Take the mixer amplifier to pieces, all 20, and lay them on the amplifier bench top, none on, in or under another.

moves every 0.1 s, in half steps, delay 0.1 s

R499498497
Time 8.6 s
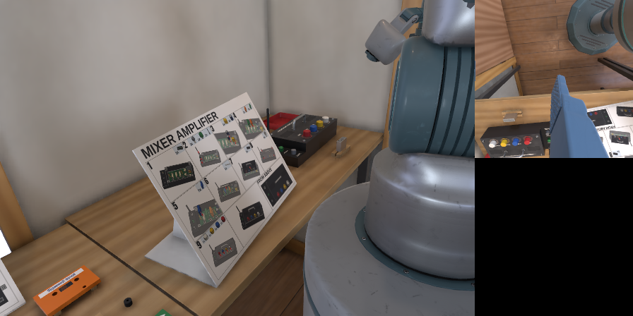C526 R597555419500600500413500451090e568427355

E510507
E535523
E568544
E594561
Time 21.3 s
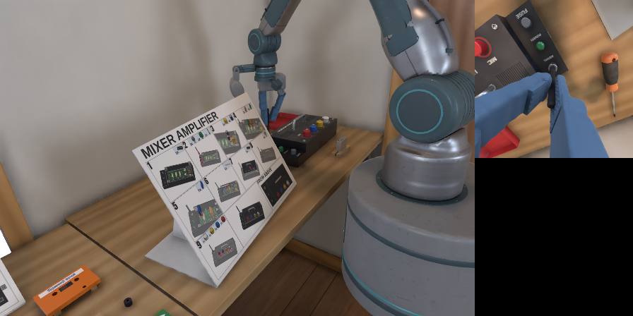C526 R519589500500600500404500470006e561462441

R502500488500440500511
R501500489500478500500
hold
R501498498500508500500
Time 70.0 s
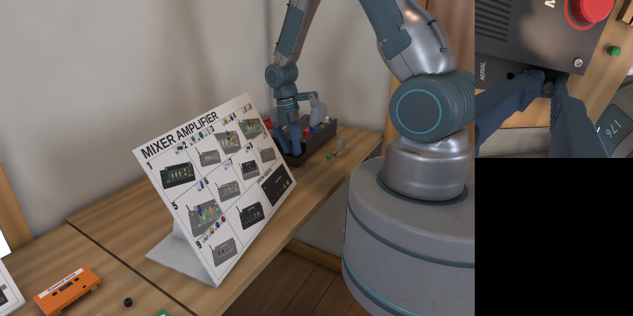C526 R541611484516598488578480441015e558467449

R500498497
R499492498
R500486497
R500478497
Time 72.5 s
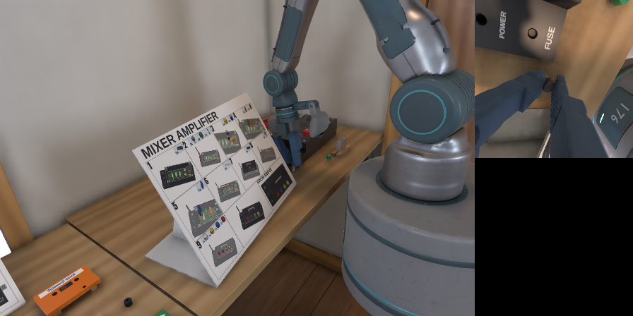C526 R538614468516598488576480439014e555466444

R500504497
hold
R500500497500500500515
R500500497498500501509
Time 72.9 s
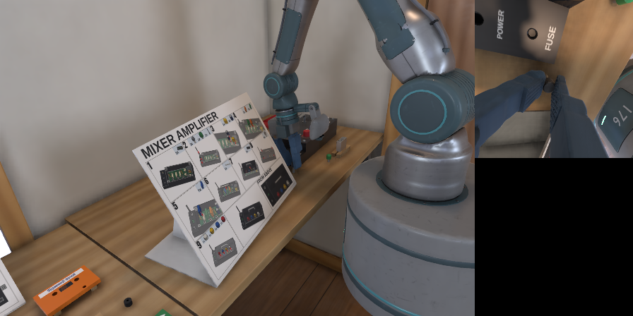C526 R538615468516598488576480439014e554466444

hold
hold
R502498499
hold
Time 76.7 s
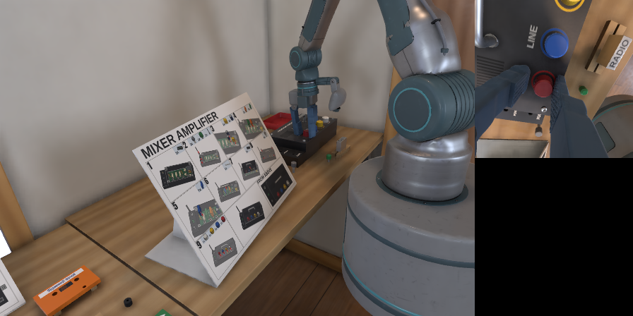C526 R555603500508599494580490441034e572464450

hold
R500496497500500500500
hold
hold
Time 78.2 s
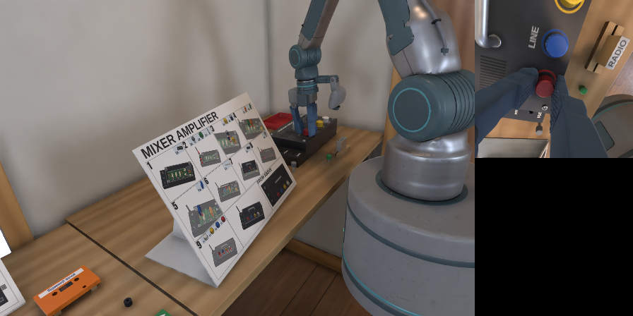C526 R555601501508599494580490441023e572462448

R500468497
R499482498
hold
hold
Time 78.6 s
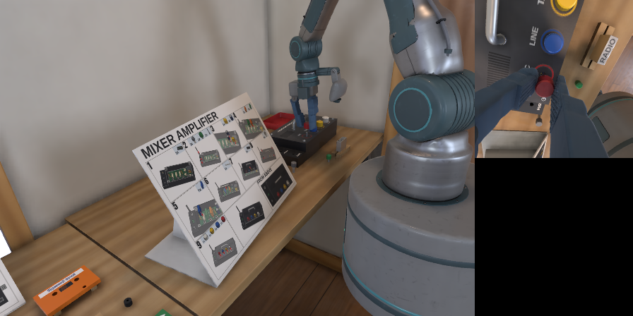C526 R555596501508599494580490441023e573461446

hold
R509484498
R522472503
R551478515500502500500
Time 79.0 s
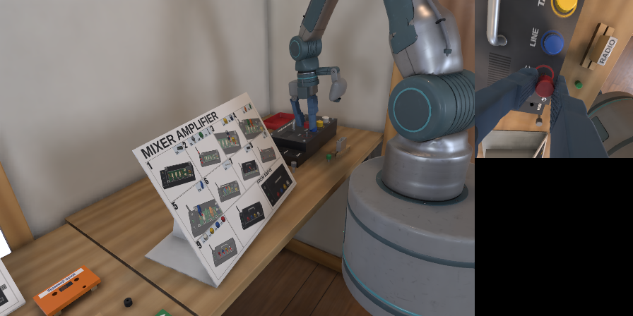C526 R557594501508599494580490441023e575459444

R577492527
R591510531500502500500
R594524532
R590538532502502499500
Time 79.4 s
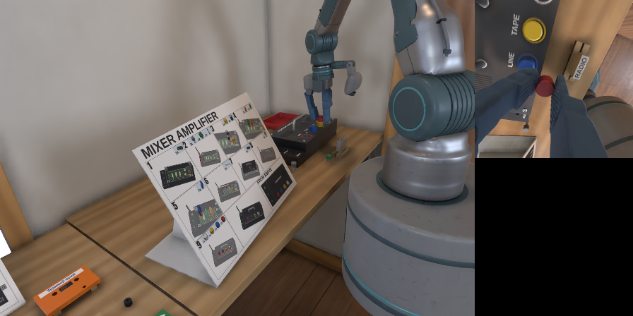C526 R573594507507600493579490439023e583461449

R584546531
R576556527500502497500
R564562521
R541562513503502498500
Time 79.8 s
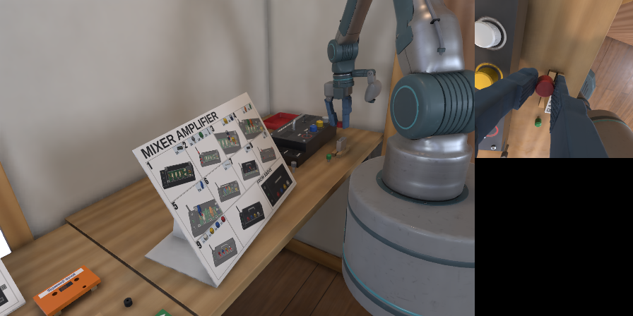C526 R590605513507599492578490438023e590468460

R519556505
R507544499
R502532499
R500520497
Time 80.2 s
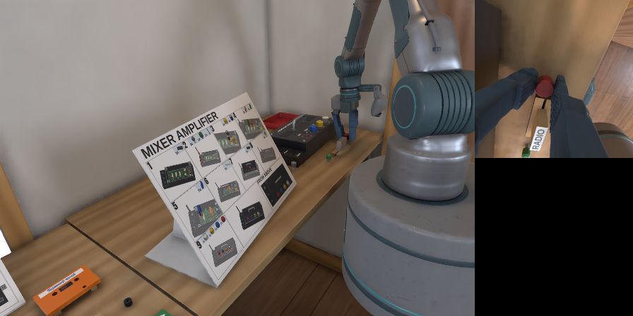C526 R595616515508599493578490438023e591473467

R500514497
R499508498
R499504498500500500515
R499500498500500500513
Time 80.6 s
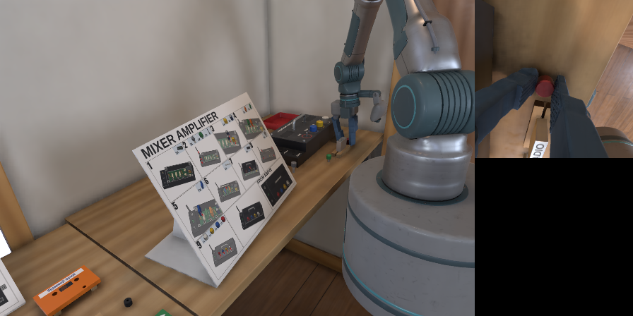C526 R594620515508599494577490438023e590475468

R500498497
hold
hold
hold
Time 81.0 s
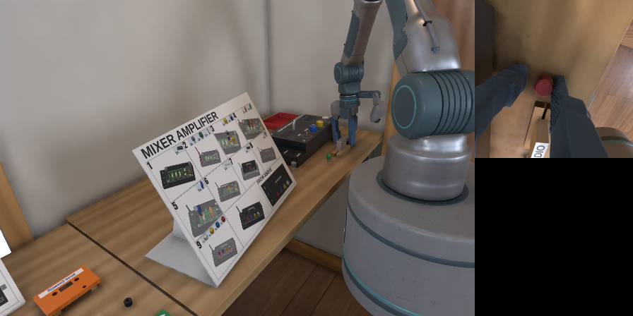C526 R594620515508599494578490438036e590475469

R502484496
R502468496500500500503
R499444496500500500503
R492428493500500500495
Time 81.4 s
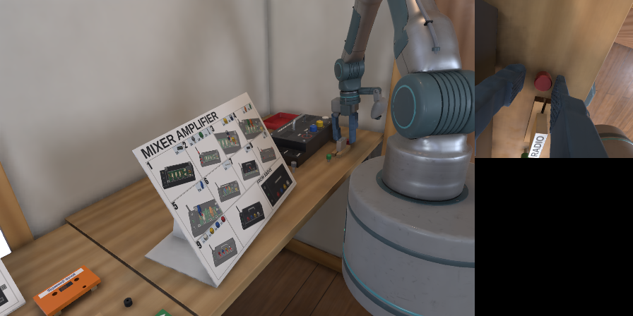C526 R595614515508599494577490438039e591471464

R471418493
R450418492500498500500
R430426492
R419440491500498500500
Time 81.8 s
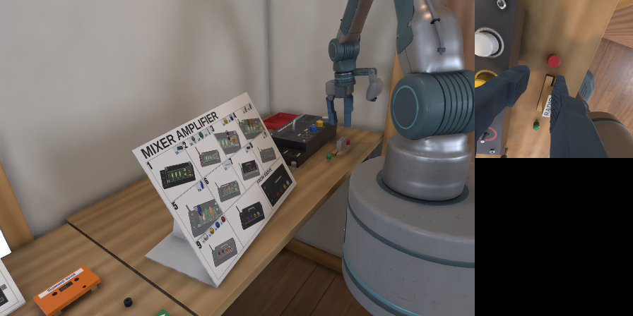C526 R585597514509599494578490438034e586463453

R415456488498496501500
R416470487
R430488488
R446500491500498500500
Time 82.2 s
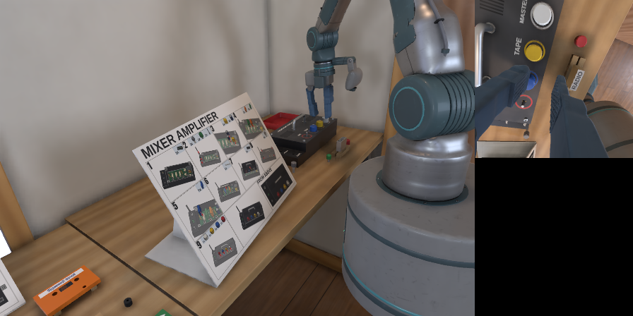C526 R567591512509599494579489440034e579461449

R468512494
R486516495
R499512496500500503500
hold
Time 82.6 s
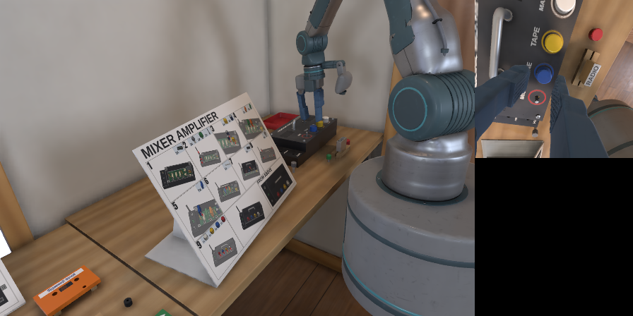C526 R563594511509599494580489441034e577462450

hold
hold
R502512496
R504526495
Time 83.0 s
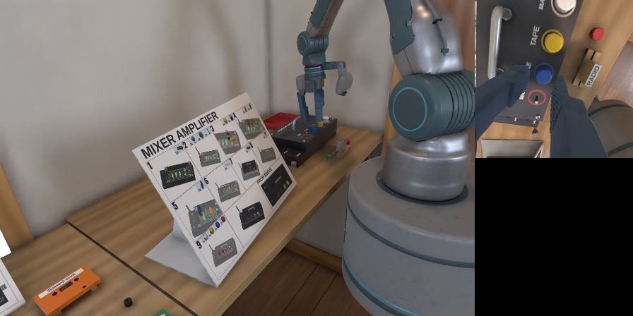C526 R563595511508599494580490441034e577463451

R504532495
R502528496
R502520496
R500514497
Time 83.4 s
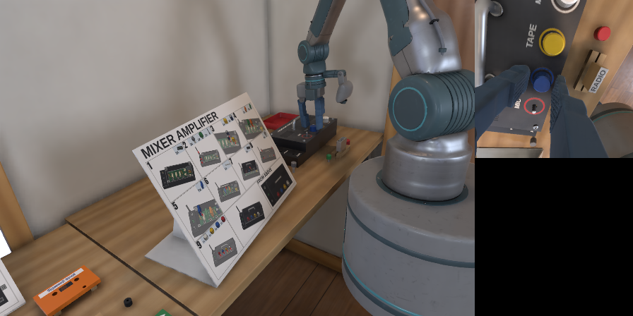C526 R564601510508599494580489441034e576465454

R500508497
R499504498
hold
hold
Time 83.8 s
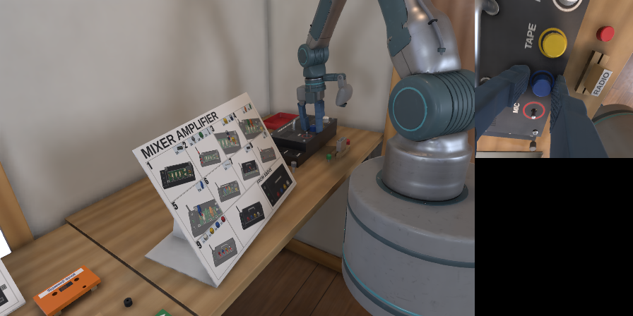C526 R564603511508599494580490441034e576466455

R500496497500500500466
hold
hold
hold
hold
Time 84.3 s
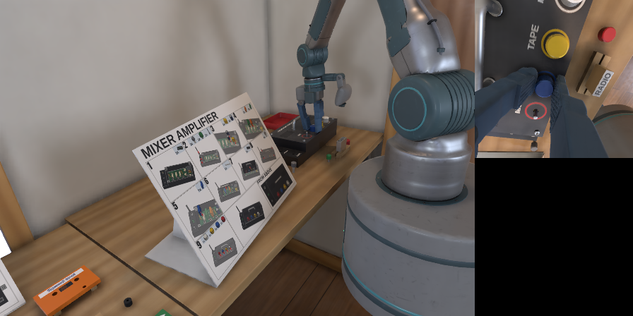C526 R563603511508599494580490441023e575466455

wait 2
R504494495
R504490495
R504482495
R504476495
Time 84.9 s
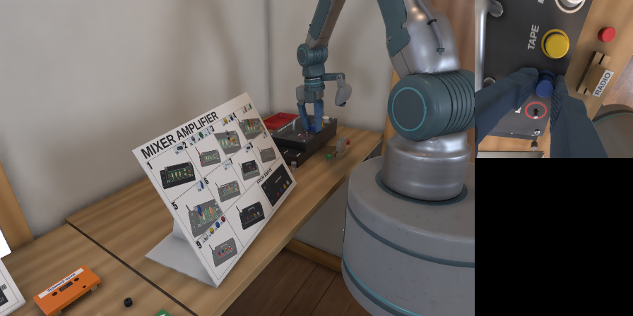C526 R563602511508599494580490441023e576465455

R504470495
R504464495
R500472497
hold
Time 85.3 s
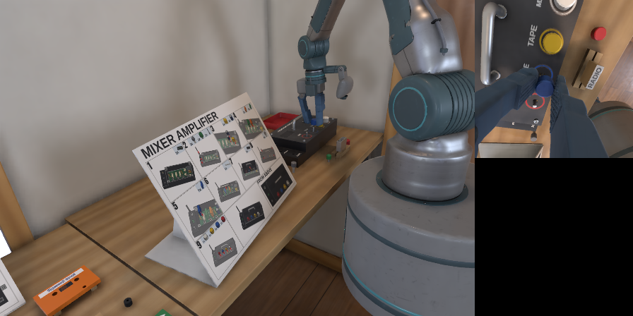C526 R564596510508599494580490440023e577463451

R499498498
hold
R502494496
R508484501
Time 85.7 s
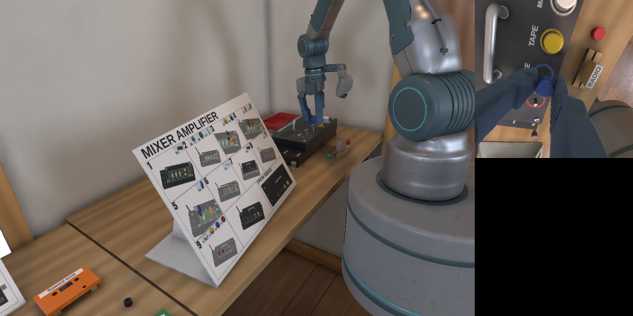C526 R563596511508599494580489441023e577463451

R519476506
R545480514
R570494520500502500500
R589512526500504500500
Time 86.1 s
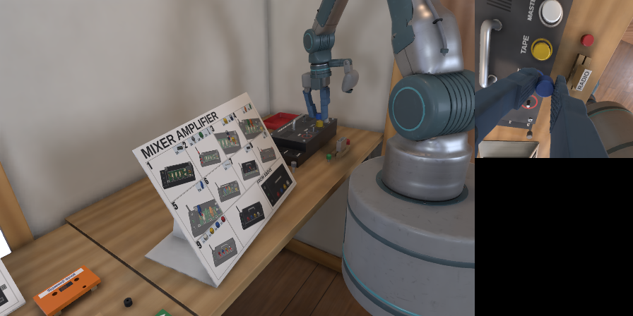C526 R572593514508599493579490440023e581462451

R593526527
R588538526502502499500
R580548522
R570558519503502498500
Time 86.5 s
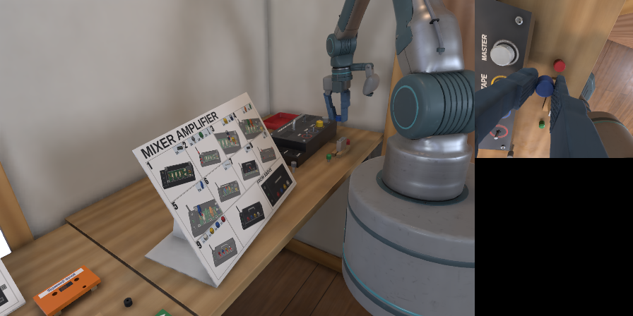C526 R591601520507599493578490439023e590467459

R558564515
R537560509
R518550503
R504538499
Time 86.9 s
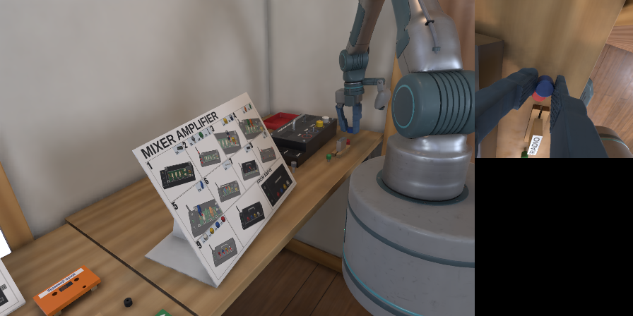C526 R600614522508599494578490438023e594474468

R500528497
R500520497500500500500
R500514497
R499508498
